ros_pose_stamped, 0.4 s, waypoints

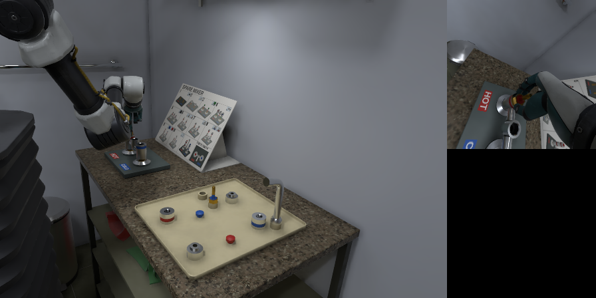R 544 -371 114, 0 1 -100, 100 5 0, 21, tips 14 30 124, 23 66 125, 6 67 125, -10 40 62, -21 39 55. Base. Camera -697 -352 512, 89 -30 -36, -30 -95 5
pose: {position: {x: 0.5439, y: -0.3712, z: 0.1142}, orientation: {x: -0.687, y: -0.726, z: -0.002, w: 0.002}}
gripper: {position: 0.0215}
thumb: {thumb_x: 0.0143, thumb_y: 0.0299, thumb_z: 0.1238}
index: {index_x: 0.0234, index_y: 0.0657, index_z: 0.1249}
middle: {middle_x: 0.0064, middle_y: 0.0671, middle_z: 0.1250}
ring: {ring_x: -0.0097, ring_y: 0.0397, ring_z: 0.0616}
little: {little_x: -0.0206, little_y: 0.0391, little_z: 0.0552}
base: {forward: 0.0000, left: 0.0000, turn_left: 0.000}

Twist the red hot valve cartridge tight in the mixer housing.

pose: {position: {x: 0.5446, y: -0.3708, z: 0.1147}, orientation: {x: -0.719, y: -0.695, z: -0.001, w: -0.001}}
gripper: {position: 0.0362}
thumb: {thumb_x: 0.0143, thumb_y: 0.0203, thumb_z: 0.1240}
index: {index_x: 0.0236, index_y: 0.0741, index_z: 0.1250}
middle: {middle_x: 0.0064, middle_y: 0.0756, middle_z: 0.1252}
ring: {ring_x: -0.0098, ring_y: 0.0398, ring_z: 0.0634}
little: {little_x: -0.0209, little_y: 0.0391, little_z: 0.0570}
